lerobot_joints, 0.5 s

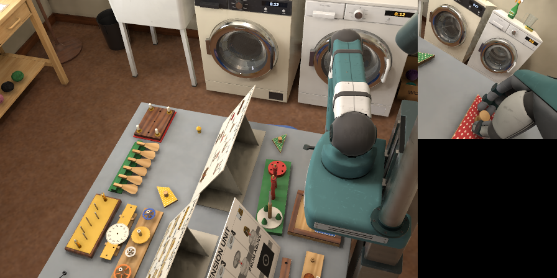R joints 80 79 128 -69 19, 144 -356 831, 21 -5 -98, -8 -100 3, 17, tips 15 30 124, 23 62 125, 7 63 125. Torso joints 851. Base. Camera 107 756 2218, 27 -59 -76, -95 -30 -10
{"j1.pos": 80.0, "j2.pos": 79.1, "j3.pos": 128.4, "j4.pos": -69.0, "j5.pos": 18.6, "grip.pos": 18, "thumb_x.pos": 15.3, "thumb_y.pos": 30.5, "thumb_z.pos": 124.4, "index_x.pos": 23.3, "index_y.pos": 61.8, "index_z.pos": 125.4, "middle_x.pos": 6.5, "middle_y.pos": 63.4, "middle_z.pos": 125.1, "t1.pos": 850.8, "forward.pos": 0.0, "left.pos": 0.0, "turn_left.pos": 0.0}

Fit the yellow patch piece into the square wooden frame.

{"j1.pos": 80.0, "j2.pos": 78.0, "j3.pos": 129.4, "j4.pos": -69.1, "j5.pos": 18.6, "grip.pos": 27, "thumb_x.pos": 15.4, "thumb_y.pos": 25.8, "thumb_z.pos": 124.3, "index_x.pos": 23.3, "index_y.pos": 67.5, "index_z.pos": 125.4, "middle_x.pos": 6.5, "middle_y.pos": 67.6, "middle_z.pos": 125.1, "t1.pos": 851.0, "forward.pos": 0.1, "left.pos": 0.0, "turn_left.pos": 0.0}
